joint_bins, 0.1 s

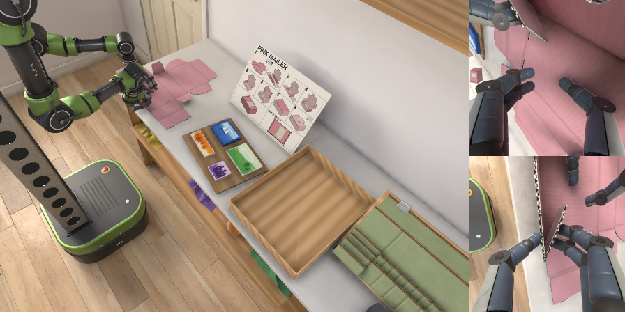R joints -13 -12 99 17 -100 5, 398 -89 39, 41 29 -87, 91 -1 42, 14, tips 0 -14 146, 12 21 146, -12 13 146. L joints -21 3 81 1 -83 -50, 478 -12 34, 21 -62 -75, -24 71 -66, 35, tips 0 26 145, 12 -26 146, -12 -25 147. Torso joints 731. Base. Camera 9 -1153 1089, 40 45 -80, 77 -63 4

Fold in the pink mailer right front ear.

137 127 129 126 125 120 61 128 119 128 128 134 128 128 133 128 128 128 128 128 128 128 132 128 128 128 128 128 128 128 128 128 128 128 128 128
